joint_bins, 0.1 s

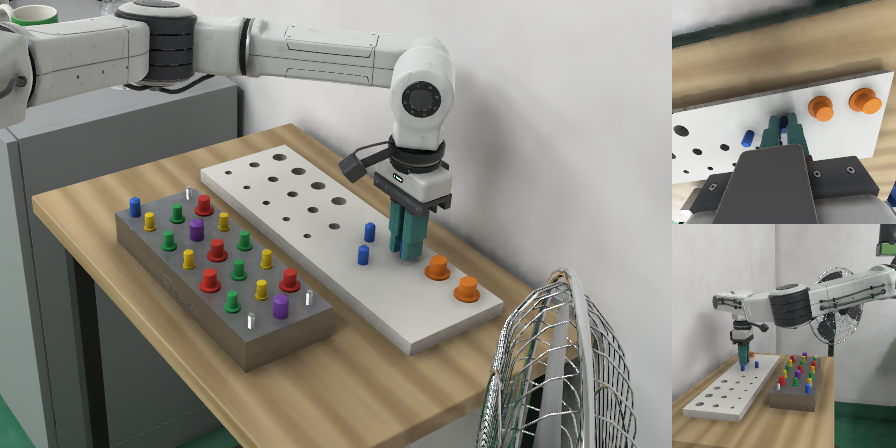R joints -34 77 87 77 -77 -90 -43, 873 -77 839, 0 0 -100, 0 -100 0, 13. Torso joints 356. Base. Camera 120 -882 1560, 52 66 -54, 80 -59 5

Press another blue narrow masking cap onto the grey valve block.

128 128 128 128 128 128 128 0 128 128 128 128
